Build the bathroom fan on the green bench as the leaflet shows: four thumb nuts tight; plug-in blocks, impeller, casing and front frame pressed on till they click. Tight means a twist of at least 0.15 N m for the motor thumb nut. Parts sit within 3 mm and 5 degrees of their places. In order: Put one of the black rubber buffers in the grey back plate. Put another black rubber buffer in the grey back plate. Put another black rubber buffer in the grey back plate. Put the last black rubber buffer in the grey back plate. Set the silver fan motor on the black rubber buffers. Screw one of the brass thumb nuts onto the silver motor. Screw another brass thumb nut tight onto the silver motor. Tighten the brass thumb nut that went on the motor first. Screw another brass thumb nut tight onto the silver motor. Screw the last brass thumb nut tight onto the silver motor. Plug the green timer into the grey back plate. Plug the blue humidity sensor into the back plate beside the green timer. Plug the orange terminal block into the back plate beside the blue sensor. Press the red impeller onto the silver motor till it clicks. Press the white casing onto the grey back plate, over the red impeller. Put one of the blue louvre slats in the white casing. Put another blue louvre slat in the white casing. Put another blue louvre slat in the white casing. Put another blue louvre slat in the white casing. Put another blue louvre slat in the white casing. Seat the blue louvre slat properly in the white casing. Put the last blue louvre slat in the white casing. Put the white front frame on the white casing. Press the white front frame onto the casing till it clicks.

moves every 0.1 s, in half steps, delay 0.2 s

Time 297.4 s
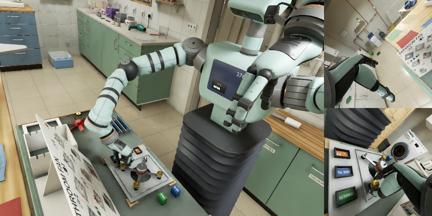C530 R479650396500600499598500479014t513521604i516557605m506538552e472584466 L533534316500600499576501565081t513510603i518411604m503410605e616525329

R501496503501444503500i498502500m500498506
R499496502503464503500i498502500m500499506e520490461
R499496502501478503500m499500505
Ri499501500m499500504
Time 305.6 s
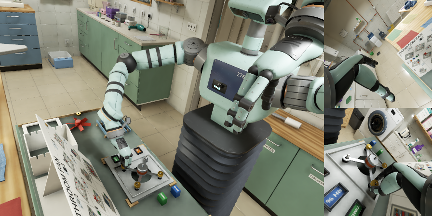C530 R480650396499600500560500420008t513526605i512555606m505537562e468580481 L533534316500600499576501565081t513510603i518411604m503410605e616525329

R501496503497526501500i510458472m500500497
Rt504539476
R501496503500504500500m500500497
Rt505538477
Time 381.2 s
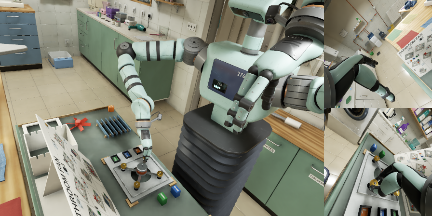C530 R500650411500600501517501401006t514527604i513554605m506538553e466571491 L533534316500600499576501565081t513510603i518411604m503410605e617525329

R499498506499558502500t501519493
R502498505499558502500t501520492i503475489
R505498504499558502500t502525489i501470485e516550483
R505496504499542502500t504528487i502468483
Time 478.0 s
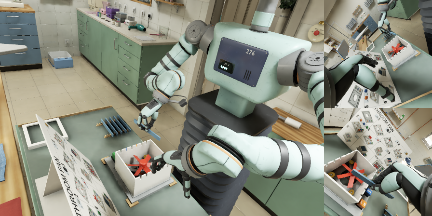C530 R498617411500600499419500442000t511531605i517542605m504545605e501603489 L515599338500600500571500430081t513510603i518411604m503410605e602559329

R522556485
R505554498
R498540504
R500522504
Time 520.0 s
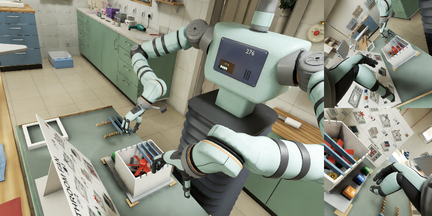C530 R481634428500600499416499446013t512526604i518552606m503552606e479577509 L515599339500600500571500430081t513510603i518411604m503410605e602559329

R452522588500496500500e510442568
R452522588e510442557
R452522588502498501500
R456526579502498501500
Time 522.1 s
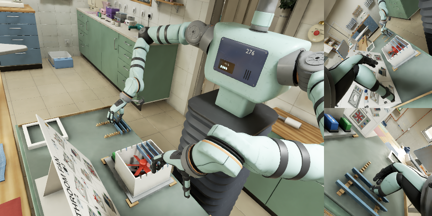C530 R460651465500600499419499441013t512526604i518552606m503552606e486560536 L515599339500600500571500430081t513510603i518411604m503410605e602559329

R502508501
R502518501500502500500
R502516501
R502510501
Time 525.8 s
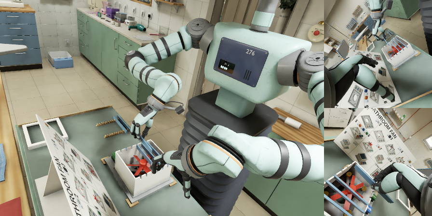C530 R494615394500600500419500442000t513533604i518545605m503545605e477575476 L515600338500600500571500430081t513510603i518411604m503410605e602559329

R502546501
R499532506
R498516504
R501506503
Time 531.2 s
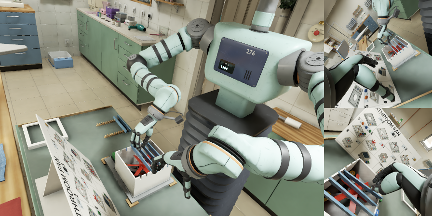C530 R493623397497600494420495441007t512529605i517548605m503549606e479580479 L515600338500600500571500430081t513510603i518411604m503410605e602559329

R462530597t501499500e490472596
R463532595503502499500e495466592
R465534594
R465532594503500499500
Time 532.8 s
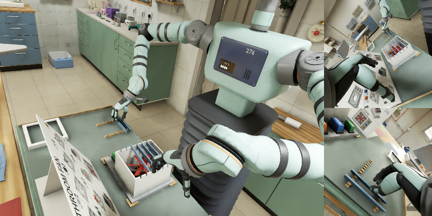C530 R464650468500600500419500442012t513527605i517552605m503552606e485555537 L515599339500600500571500430081t513510603i518411604m503410605e602559329

R504498502
hold
hold
hold
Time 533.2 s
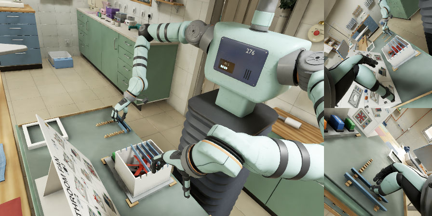C530 R464651469500600500419500442012t513527605i517552605m503552606e485556537 L515599339500600500571500430081t513510603i518411604m503410605e602558329

hold
R502498496
hold
R503496499
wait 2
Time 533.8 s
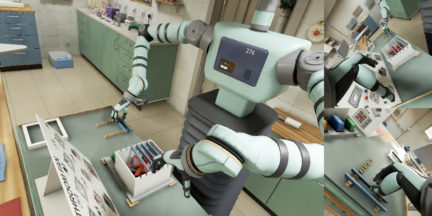C530 R464651468500600500419500442012t513527605i517552605m503552606e485557537 L515599339500600500571500430081t513510603i518411604m503410605e602558329

hold
R505506502
R507514503500502500500
R505514502
R502510501
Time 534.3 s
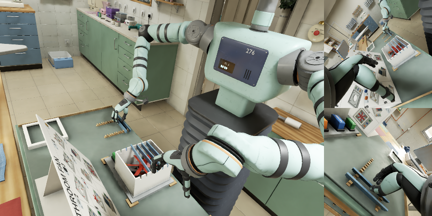C530 R465652469500600500419500442012t513527605i517552605m503552606e485557537 L515599339500600500571500430081t513510603i518411604m503410605e602558329

R502508501
R502504501
hold
hold
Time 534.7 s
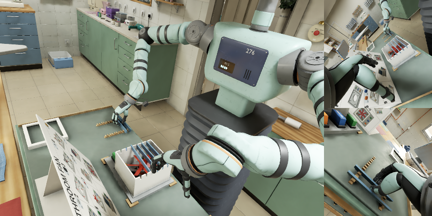C530 R465655469500600500418500442012t513527605i517552605m503552606e486560537 L515599339500600500571500430081t513510603i518411604m503410605e602558329

Rt500503500i500497500m500497500
Rt500505500i500495500m500494500
Rt500505500i500495500
Rt500505500i500495500m500494500
Rt500505500i500494500m500498500
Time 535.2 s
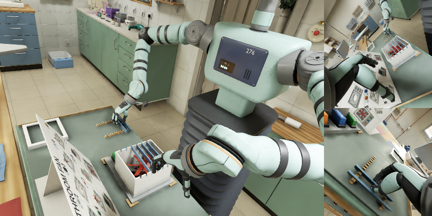C530 R465655469500600500418500442007t513529605i517549605m503549606e486560537 L515599339500600500571500430081t513510603i518411604m503410605e602558329

Rt500502499i500498499m500498499
Rt501506498i500496498m500497498
Rt501510495i500493496m500496497
Rt501511496
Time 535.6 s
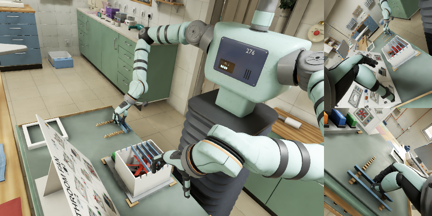C530 R465655469500600500418500442002t513532605i517546606m503546606e486560537 L515599339500600500571500430081t513510603i518411604m503410605e602558329

hold
hold
hold
R503478497
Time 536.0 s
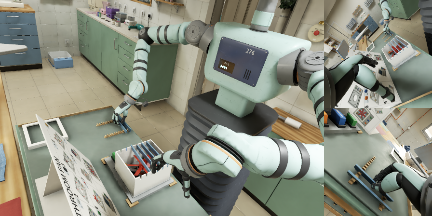C530 R465655469500600500418500442000t513534604i518546605m503546605e486560537 L515599339500600500571500430081t513510603i518411604m503410605e602558329

R507462488
R513454466e484482486
R519452443
R527452424
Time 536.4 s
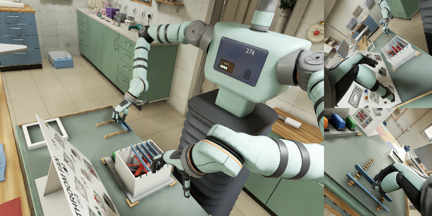C530 R465652468500600500418500442000t513534604i518546605m503546605e485558537 L515599339500600500571500430081t513510603i518411604m503410605e602558329

R532450413
R534448408
R532448407e474526436
R531448409e473524427
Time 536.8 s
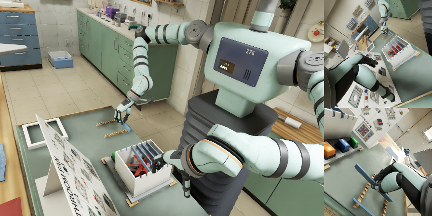C530 R470641452500600500418500443000t513534604i518546605m503546605e481559530 L515599339500600500571500430081t513510603i518411604m503410605e602559329

R534448408500498500500e476524420
R532448407
R531448409
R531448409
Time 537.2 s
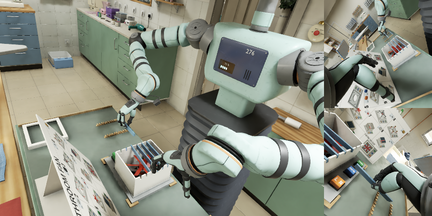C530 R477630432500600500418500442000t513534604i518546605m503546605e475565514 L515600339500600500571500430081t513510603i518411604m503410605e602559329

R533448410
R531450409e498500396
R532454407e502494396
R533476410e513502401
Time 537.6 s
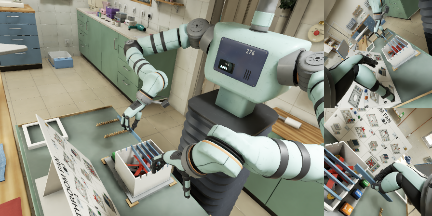C530 R483621414500600500419500442000t513534604i518546605m503546605e473569494 L515600339500600500571500430081t513510603i518411604m503410605e602559329

R531504415
R521536442
R509556474
R502554495i499492497
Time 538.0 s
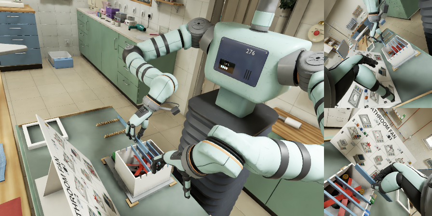C530 R490615391500600501419500442000t513534604i518546605m503546605e476570472 L515600338500600500571500430081t513510603i518411604m503410605e602558329

R501540503
R500524504
R500512504498498499500
R501504503
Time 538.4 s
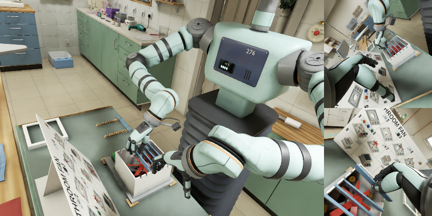C530 R492626387500600500419500442000t513534604i518545605m503546605e480576469 L515599338500600500571500430081t513510603i518411604m503410605e602558329

hold
R501498503
hold
hold
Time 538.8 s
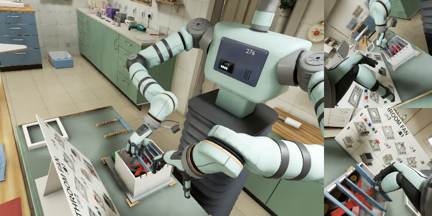C530 R492628387500600500419500441000t513533604i518545605m503546605e480576469 L515600338500600500571500430081t513510603i518411604m503410605e602559329

hold
R500496504
hold
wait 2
R501498503500502504500
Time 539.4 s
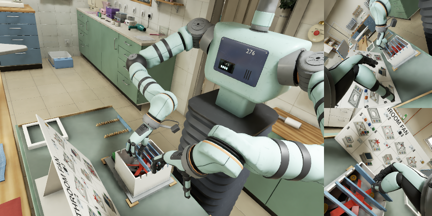C530 R492628387500600500419500441000t513533604i518545605m503546605e480576470 L515600338500600500571500430081t513510603i518411604m503410605e602559329

R501500503501504507500
R503502503502504510500
R503502503502502510500
R501504503
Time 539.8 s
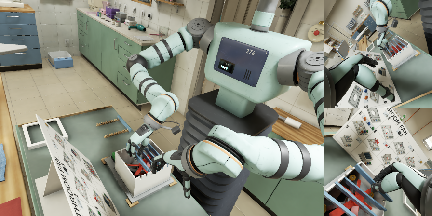C530 R491628387498600500418498442000t513533604i518545605m503546605e480577469 L515600338500600500571500430081t513510603i518411604m503410605e602559329

R501506503
R501504503
R501502503
R501502503
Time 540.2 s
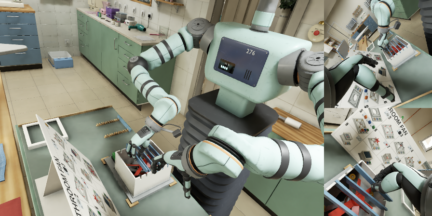C530 R491630388493600501418495443000t513533604i518545605m503546605e482578468 L515600338500600500571500430081t513510603i518411604m503410605e602559329

hold
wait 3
R502498501
R502500501
R502504501
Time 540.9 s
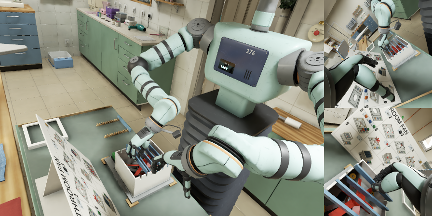C530 R491631388493600501418495443000t513533604i518545605m503546605e482579468 L515600338500600500571500430081t513510603i518411604m503410605e602559329

R501506503
R501508503
R501508503
R501508503
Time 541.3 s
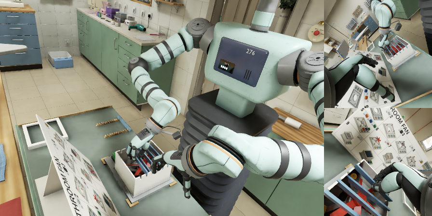C530 R492632387493600501418495443000t513533604i518545605m503546605e482579468 L515600338500600500571500430081t513510603i518411604m503410605e602559329

R501508503e499498497
R501506503
R501502503
hold
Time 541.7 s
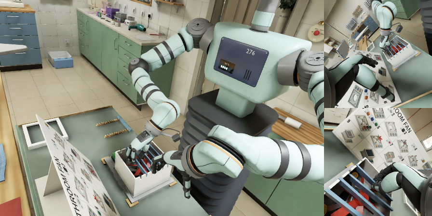C530 R492635387493600501418495443000t513533604i518545605m503546605e483580468 L515600338500600500571500430081t513510603i518411604m503410605e602559329

hold
R501496503
R501492503
R501484503
R501478503
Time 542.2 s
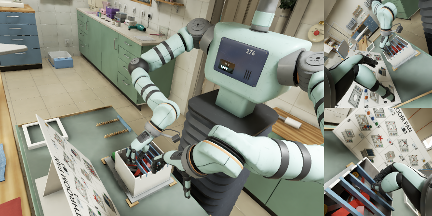C530 R492635387493600501418495443000t513533604i518545605m503546605e483580468 L515599338500600500571500430081t513510603i518411604m503410605e602559329

R501478503
R500482500
R492488494
R484492491
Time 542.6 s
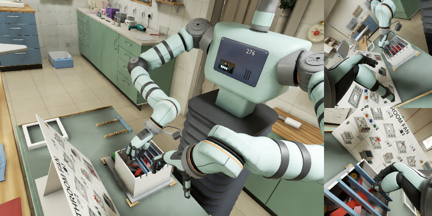C530 R492632387493600501418495443000t513533604i518545605m503546605e482579468 L515599338500600500571500430081t513510603i518411604m503410605e602559329

R482496490
R485498489
R490498493
R496498498
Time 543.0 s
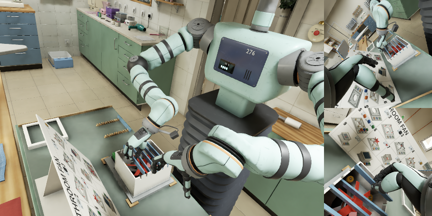C530 R489631385493600501418495443000t513533604i518545605m503546605e481577467 L515600338500600500571500430081t513510603i518411604m503410605e602559329

R497498501
hold
hold
hold
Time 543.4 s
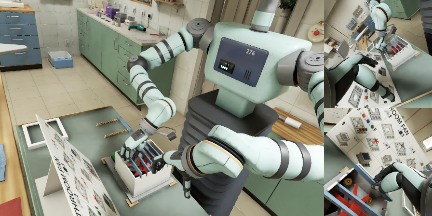C530 R487631384493600501418495443000t513533604i518545605m503546605e481577466 L515600338500600500571500430081t513510603i518411604m503410605e602559329

hold
R502498505497500501500
R502500505
R501504503
R501506503498500499500
R501508503
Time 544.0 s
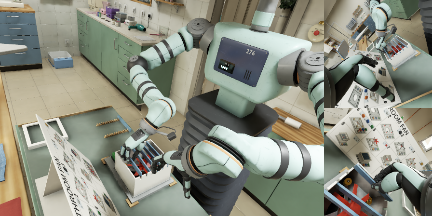C530 R487631384493600500418494443000t513533604i518545605m503546605e481577467 L515600338500600500571500430081t513510603i518411604m503410605e602559329

R501508503495500507500
R502506505487502520500e505512502
R506506507482502527500
R506504507481500524500
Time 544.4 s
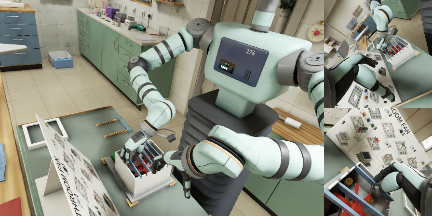C530 R487633384491600498418492443000t513533604i518545605m503546605e482579467 L515600338500600500571500430081t513510603i518411604m503410605e602559329

R505502504485498520500
R505502504490500513500
R503502503495500507500
hold
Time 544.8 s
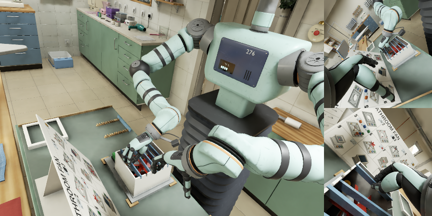C530 R487634384474595486421470446000t513533604i518545605m503546605e484583469 L515599338500600500571500430081t513510603i518411604m503410605e602559329

hold
hold
R501500503
hold
R501500503
